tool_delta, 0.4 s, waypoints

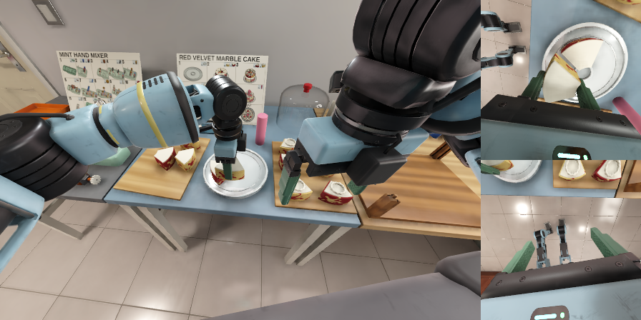R 127 214 139, 0 100 0, 99 0 15, 110. L -30 354 312, 0 100 0, 10 0 100, 59. Base. Camera 458, 0 72 69, 100 0 0

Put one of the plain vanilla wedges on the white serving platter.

R500500500 L496500500500500500494 B500500500
